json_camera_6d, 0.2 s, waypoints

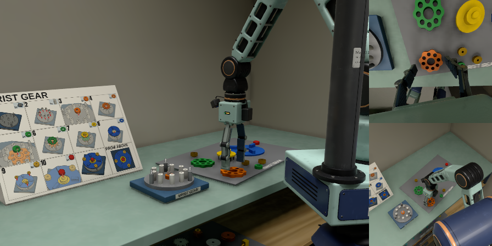R 149 113 1150, 0 98 19, 57 -16 81, 88. Base. Camera 386, 0 -98 -19
{"arm": {"position": [0.149, 0.113, 1.150], "rotation": [-0.824, -0.110, 0.555, 0.566, -0.156, 0.809], "gripper": 0.088}, "base": [0.000, 0.000, 0.000]}

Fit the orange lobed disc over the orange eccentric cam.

{"arm": {"position": [0.149, 0.123, 1.151], "rotation": [-0.823, -0.112, 0.556, 0.567, -0.158, 0.808], "gripper": 0.088}, "base": [0.000, 0.000, 0.000]}
